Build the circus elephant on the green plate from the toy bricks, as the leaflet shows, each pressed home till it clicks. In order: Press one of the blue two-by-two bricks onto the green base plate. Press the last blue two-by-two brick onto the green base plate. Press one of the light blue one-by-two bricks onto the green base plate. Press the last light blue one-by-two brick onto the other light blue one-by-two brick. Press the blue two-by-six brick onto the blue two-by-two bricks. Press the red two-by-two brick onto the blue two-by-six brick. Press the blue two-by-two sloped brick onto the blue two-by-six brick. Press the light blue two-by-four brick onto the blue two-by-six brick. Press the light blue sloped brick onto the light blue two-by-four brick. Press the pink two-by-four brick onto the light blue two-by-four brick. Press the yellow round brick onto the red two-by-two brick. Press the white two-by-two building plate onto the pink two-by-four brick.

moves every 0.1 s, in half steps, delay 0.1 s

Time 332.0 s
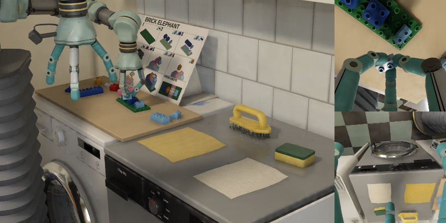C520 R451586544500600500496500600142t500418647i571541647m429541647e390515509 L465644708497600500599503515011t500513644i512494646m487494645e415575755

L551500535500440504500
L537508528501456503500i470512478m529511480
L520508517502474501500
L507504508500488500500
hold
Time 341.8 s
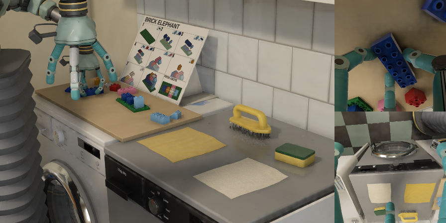C520 R451586544500600500496500600142t500418647i571541647m429541647e390515509 L422657757500600500449500586044t500530647i526484646m475484647e360570779

Lm502502499
Lt500490496i489507496m511508494
Lt500480492i478513490m521513488
Lt500474488i473516485m526517483
Li483515490m518517488
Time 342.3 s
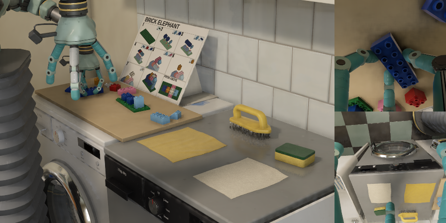C520 R451586544500600500496500600142t500418647i571541647m429541647e390515509 L422657757500600500449500586032t500529646i518486644m484487644e360570779

Lt500474489i488514492m514516490
L499490497i493514494m510517491
L501474498500502500500
L512458490501516498500
L529446479502536501500
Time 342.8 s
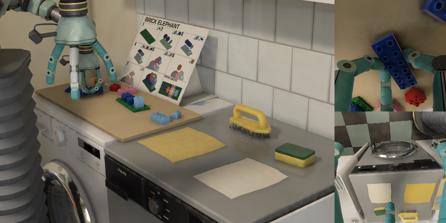C520 R451586544500600500496500600142t500418647i571541647m429541647e390515509 L422656757500600500449500586023t500529646i509487640m494487641e360570779

L547448466502556501500i493515494m509518491
L558458458504568502500
L562470453504574500500i494516493m508519490
L562480453504576500500
L562486453504576500500e576518483
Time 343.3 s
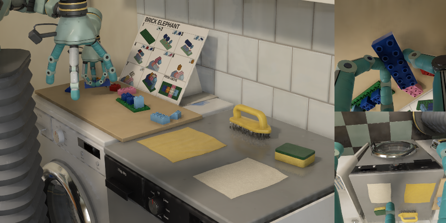C520 R451586544500600500496500600142t500418647i571541647m429541647e390515509 L430648751500600502481498598023t500529646i508488641m494487641e367572778

L560488454504576500500m507520490
L559488456504576500500
L561488455504576497500t500473488i495516494m507520491
L561488455504576497500
L562490453504576497500
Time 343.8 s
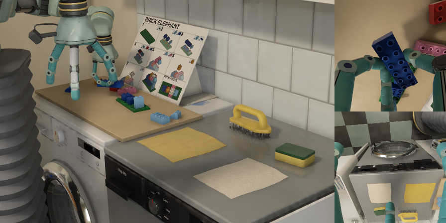C520 R451586544500600500496500600142t500418647i571541647m429541647e390515509 L443646742501600504533496594022t500530647i508488641m494488641e381575775

L560492452504576497500
L560494452504576497500i496516494m506520491
L553500453504572497500
L546506458504564497500
L532510469501548498500i497517494m505521491
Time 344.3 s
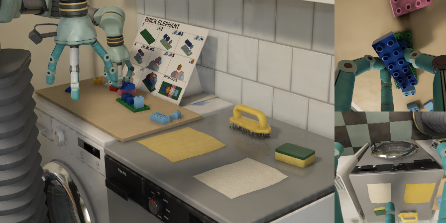C520 R451586544500600500496500600142t500418647i571541647m429541647e390515509 L455645733505600505575493566022t500530647i508488641m494488641e394577770

L519508481501528498500
hold
Li498517495m504521492
L497498501
hold
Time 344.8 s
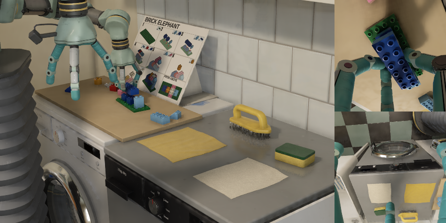C520 R451586544500600500496500600142t500418647i571541647m429541647e390515509 L460646729507600504587492548022t500530647i508488641m494488641e399577767

L497498501
L500510500502496501500
L501520498504494502500i499517495m503522492
L502526496
L502522496504496502500
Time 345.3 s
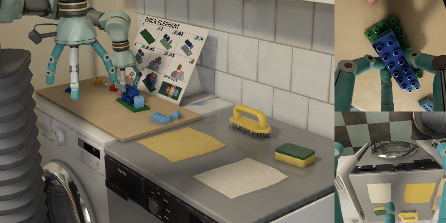C520 R451586544500600500496500600142t500418647i571541647m429541647e390515509 L460648729506600506586492550022t500530647i509489641m494488642e399578767

L499514497t500472487i500517495m502522492
hold
hold
Li501517496m501522493
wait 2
L498506499
L498510499
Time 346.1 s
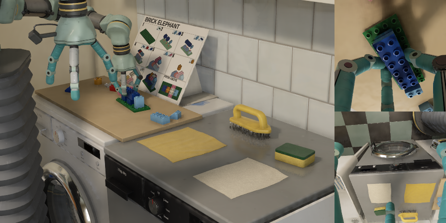C520 R451586544500600500496500600142t500418647i571541647m429541647e390515509 L460651729506600507586492551022t500530647i509489641m494489641e400580765

L500516500i502518496m500521493
L500520500
L500526500
L499528502499502502500t500473488i489512491m511514490
L499528502
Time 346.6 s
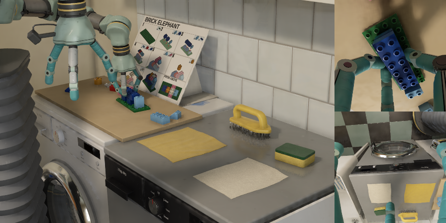C520 R450586544500600500496500600142t500418647i571541647m429541647e390515509 L460651729506600507586491551022t500531647i510489641m494489641e401580765

hold
L496518500
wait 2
L496506500t500487496i495507497m505507497
L494498499t500499500i499500500m501500500
L494492499t500501500i501499500m499499500
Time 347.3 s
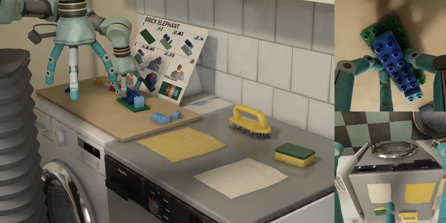C520 R451586544500600500496500600142t500418647i571541647m429541647e390515509 L460653729506600507586491551022t500529646i508487640m496487639e401581765

L494488499t500502500i502499500m498499500
L496480500t500503500i503498500m497499500
L497470501t500508500i512496503m486495503
L495452504500494500500t500511500i518495505m477494505
L493438510500486500500t500506500i518496505m478495505
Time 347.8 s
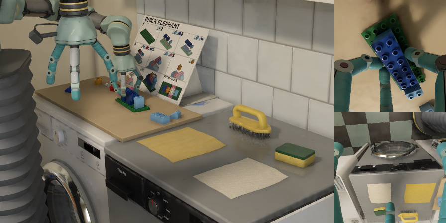C520 R451586544500600500496500600142t500418647i571541647m429541647e390515509 L460651729505600507586492550032t500535646i513485641m491485641e401580765

L487436525497466501500t500500501i513497503m485498503
L483444538497446501500t500498500m492499502
L479460550497430501500i504499501m496500501
L482472553497424501500m497500501
L481484555497422501500
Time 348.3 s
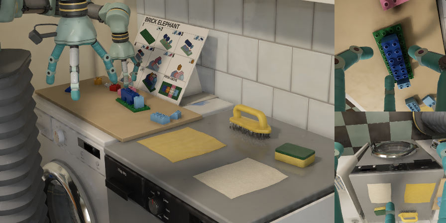C520 R451586544500600500496500600142t500418647i571541647m429541647e390515509 L458640734503600507572493569060t500539646i532480646m468480646e397575768

L482492556497422501500i501500500
L482496556497422501500
L482498556497422501500
L479498554496422500500
L479498554496422498500
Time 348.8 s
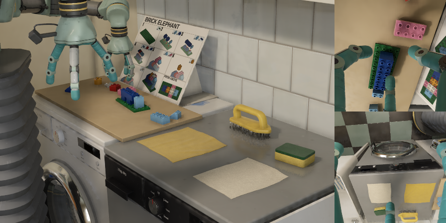C520 R451586544500600500496500600142t500418647i571541647m429541647e390515509 L455638745499600505526495596062t500539646i533480647m466481647e391575771

L476502555496422498500
L477504553498424499500
L478506556498424499500e472496510
L480508557499424497500
L480508557499422497500
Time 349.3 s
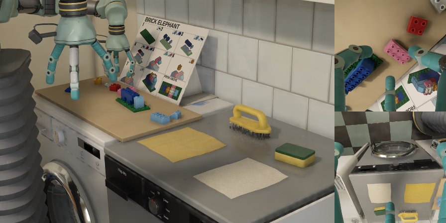C520 R451586544500600500496500600142t500418647i571541647m429541647e390515509 L451639755498600502473497596062t500539646i533480647m466481647e384575774

L481510555499422497500
L482514553499422497500
L481520551499424497500
L483528543499436497500
L485534533499450497500
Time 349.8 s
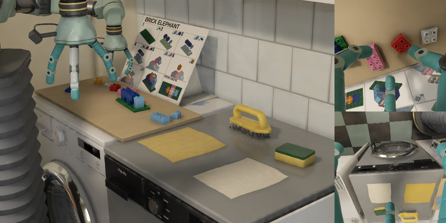C520 R451586544500600500496500600142t500418647i571541647m429541647e390515509 L448642767499600501428499569062t500539646i533480647m466481647e378575776

L490528520499470497500
hold
hold
hold
L496498498
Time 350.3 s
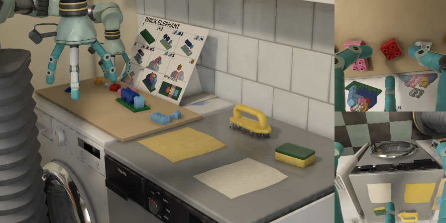C520 R451586544500600500496500600142t500418647i571541647m429541647e390515509 L446647771500600500414500551062t500539646i533480647m466481647e376576776

hold
L496510498t500496500i496503500m504502500
L496534498502500501500
L495550497t500496500
L495552497t500495499i493504498m507504498
L495536497t500498500i499500500m501501500
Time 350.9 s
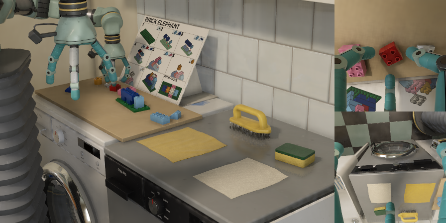C520 R451586544500600500496500600142t500418647i571541647m429541647e390515509 L445652771500600500414499551053t500535646i530483647m470483647e376578776

L496518498t500496499i494503498m506504498
Lt500501501i502499501m498499501
hold
hold
hold
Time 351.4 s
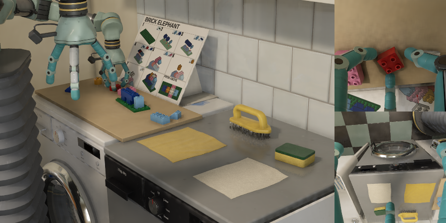C520 R451586544500600500496500600142t500418647i571541647m429541647e390515509 L445656771500600501414499551048t500533646i527484646m472484646e377580775

hold
L499498497
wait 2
Lt500491500i493504500m507504500
L499496497t500488500i490506500m511506500
Lt500496500i497501500m503502500
Lt500493497i490506496m510506496
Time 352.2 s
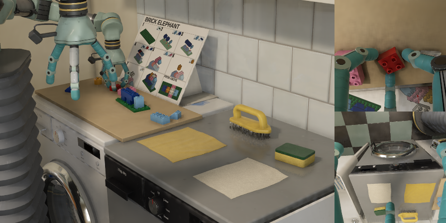C520 R451586544500600500496500600142t500418647i571541647m429541647e390515509 L445656771500600501414499551038t500526647i524486647m476486647e377580775

L498496499t500485493i480511490m520511490
Lt500477489i471516483m529516483
Li472514483m529514483
Lt500483491
Li472513483
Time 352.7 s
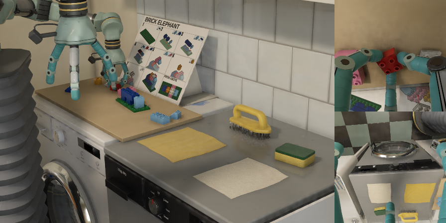C520 R451586544500600500496500600142t500418647i571541647m429541647e390515509 L446656771500600501414499551028t500520645i521490645m479490646e377580775

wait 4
Lt500484492i471512483m529513482
hold
hold
L500480496
L504462488500502500500
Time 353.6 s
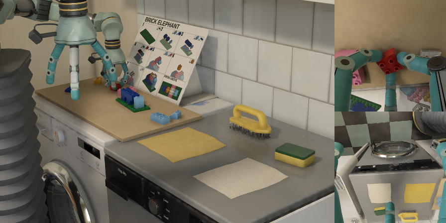C520 R451586544500600500496500600142t500418647i571541647m429541647e390515509 L446656771500600501414499551028t500520644i520489645m479490646e377580775

L517440464499512497500
L528432433499524497500i470511482m530512482
L537436402497534496500
L542448380497542496500
L547458374497544496500
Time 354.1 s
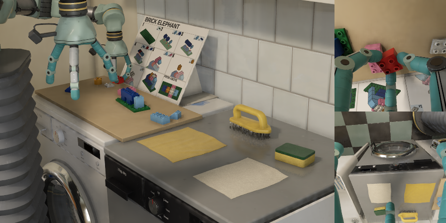C520 R451586544500600500496500600142t500418647i571541647m429541647e390515509 L450646760501600500421501561028t500520644i520489645m479489646e379578775

L551464375497546496500
L551468380496544495500e580502467
L546472384496542495500e576502465
L535484401496536495500t500485493m531511481
L526494423496528498500
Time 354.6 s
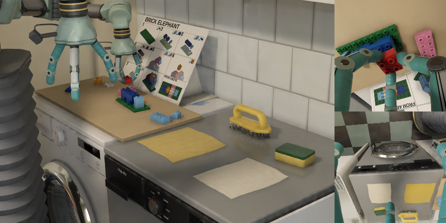C520 R451586544500600500496500600142t500418647i571541647m429541647e390515509 L460639736503600497443505582028t500519644i520489645m479489646e393579770

L515502454498518499500
hold
L502500492
Lt500486493i469511481
hold
hold
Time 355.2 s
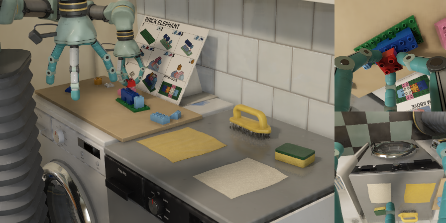C520 R451586544500600500496500600142t500418647i571541647m429541647e390515509 L463640728504600495452506587028t500519644i520489645m479489646e399580766

L497512501
L496524503t500487494
L496530503
L496526503500498500500
hold
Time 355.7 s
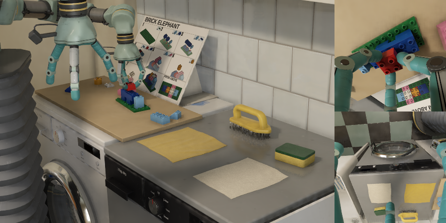C520 R451586544500600500496500600142t500418647i571541647m429541647e390515509 L463643728503600495452506587028t500519644i520489645m479489646e399581766

L497506501
L498500499500500500500
hold
Lt500488494i468510481m531511481
hold
L497498501
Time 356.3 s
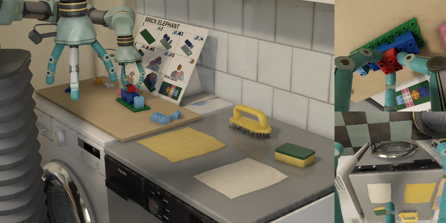C520 R451586544500600500496500600142t500418647i571541647m429541647e390515509 L463645728503600495451506587028t500519644i520489645m479489646e399582766

L498494504500502500500t500488495i469509482m531510482
L498496504
L498500504
L497502501
hold
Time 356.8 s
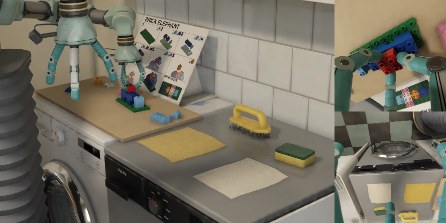C520 R451586544500600500496500600142t500418647i571541647m429541647e390515509 L463645729503600495452506587028t500519645i520489645m479489646e399582766

hold
L497506501t500489495m532510481
L497512501
L497518501
L497520501
hold
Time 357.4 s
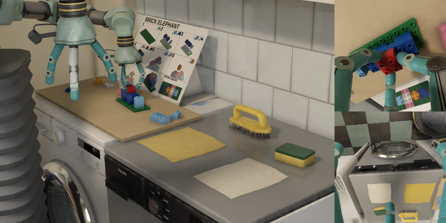C520 R451586544500600500496500600142t500418647i571541647m429541647e390515509 L463646729504600495452506588028t500519644i520489645m479489646e399583766

L497516501t500490496m532509481
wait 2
L497508501t500487494i479512489m521512489
L497500501t500496498i492504497m508504497
L497496501t500501500i500499500m500499500
L497492501t500502500i501498500m499498500
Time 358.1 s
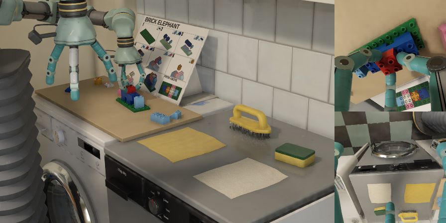C520 R451586544500600500496500600142t500418647i571541647m429541647e390515509 L463646729503600495452506587029t500519644i521489645m479489646e399583766

L497486501t500503500i502498500m498498500
L495476502t500504500i502498500m497498500
L484458510500496500500t500510501i507495500m493496500
L468444522500492500500t500510502i506496501m495497501
L438446547498484499500
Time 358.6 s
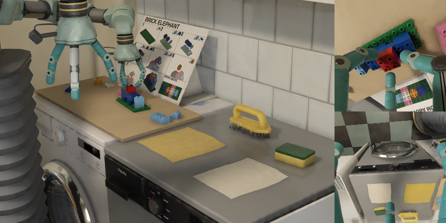C520 R451586544500600500496500600142t500418647i571541647m429541647e390515509 L462642730503600495451505587044t500528645i527485646m473485646e398582766

L408458565498476499500t500504501
L385480576498470499500
L377496574498466499500m500499500
L376508576496466498500
L378512579496466498500
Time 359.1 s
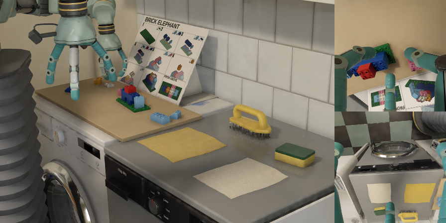C520 R451586544500600500496500600142t500418647i571541647m429541647e390515509 L444637742505600495437507577051t500533646i529483647m471483647e380575775

L377514581496466498500
L376516580498466499500
L374520579498466499500
L376524580498466499500
L381528578498466499500e396438487
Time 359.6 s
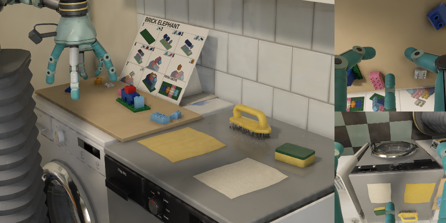C520 R451586544500600500496500600142t500418647i571541647m429541647e390515509 L420640758507600495421509560051t500533646i529483647m471483647e352563780

L388532573498468499500
L412538558499474497500
L437542540
L465532520500492500500
hold
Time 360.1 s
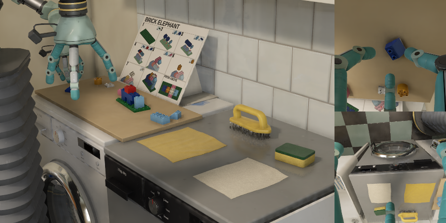C520 R451586544500600500496500600142t500418647i571541647m429541647e390515509 L401648771510599495411511545051t500533646i529483647m471483647e336553777

hold
hold
hold
L498520499
L500540500
L502550501
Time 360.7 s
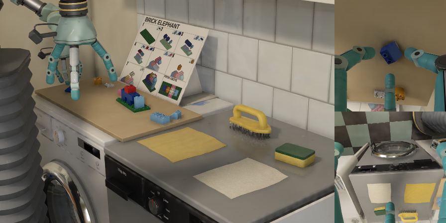C520 R451586544500600500496500600142t500418647i571541647m429541647e390515509 L400650772509599495411510544051t500533646i529483647m471483647e335553777

L503542504
L502524501
hold
hold
Lt500501501
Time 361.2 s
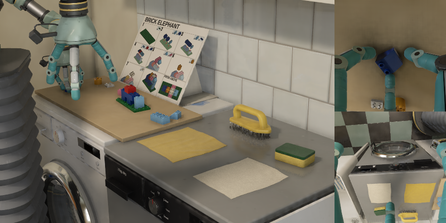C520 R451586544500600500496500600142t500418647i571541647m429541647e390515509 L401657772509600496411510544051t500533646i529483647m471483647e339556778

hold
Lt500502501
Lt500493501i493504500m507505500
L498498499t500489500i489506500m510506500
Lt500488500i489506500m511506500
Lt500496499i496502499m505503499
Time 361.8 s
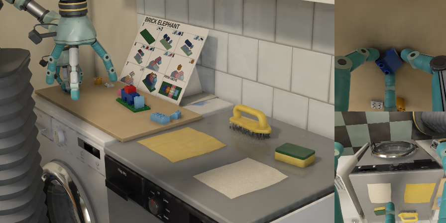C520 R451586544500600500496500600142t500418647i571541647m429541647e391515509 L401657772509600496411510544035t500525647i523487647m477487647e339556778

L498496499t500493496i488507494m512507494
Lt500485492i478512487m522512487
L498496499t500481490i472515482m528515482
Lt500485493i472513483m528513483
Lt500487493m528511483
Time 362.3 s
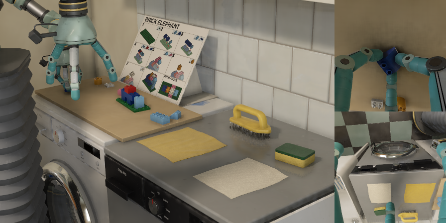C520 R451586544500600500496500600142t500418647i571541647m429541647e390515509 L401657772509600496411510544025t500517643i521491645m480492645e339556778

Li472511484
hold
Li471510484
hold
Lm529510484
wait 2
L501484498
L508468493500502500500t500488494i470510483m530509483
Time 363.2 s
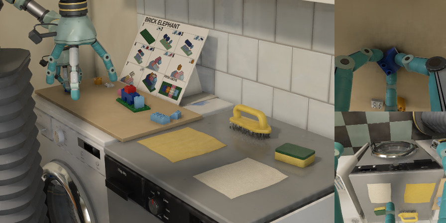C520 R451586544500600500496500600142t500418647i571541647m429541647e390515509 L401657772509600496411510544025t500517643i521491645m480491645e339556778

L531448475502510501500
L559438456503518504500
L589438440504526506500
L609444432504532509500
L621454427504536509500t500489495i469509483m530509482
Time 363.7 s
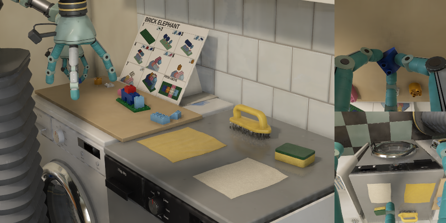C520 R451586544500600500496500600142t500418647i571541647m429541647e390515509 L410647766506600496415507553025t500516643i521491645m480491645e342557779

L623464424505536507500
L620470420507536508500i469509482m531509482
L616472418507536508500t500490495
L618474419508538506500
L619474422508538506500
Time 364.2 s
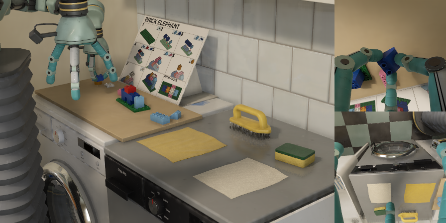C520 R451586544500600500496500600142t500418647i571541647m429541647e390515509 L434641751500600499431500572025t500516643i521491645m480491645e367571778

L617480425508536506500i468509482e650528449
L610486431508534506500t500491495
L590496443507528504500t500495497i468508482m532508481
L567502458505522503500t500496498
L538504474i468507482
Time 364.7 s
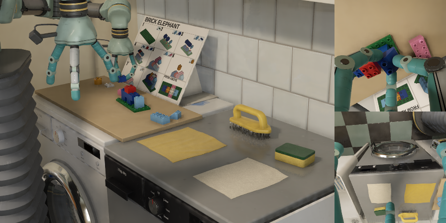C520 R451586544500600500496500600142t500418647i571541647m429541647e390515509 L456639737496600505450494586022t500513641i521491645m480491645e394577769

Lt500497499m531507482
hold
Lm532507482
Lt500498499m532507481
Lt500498500
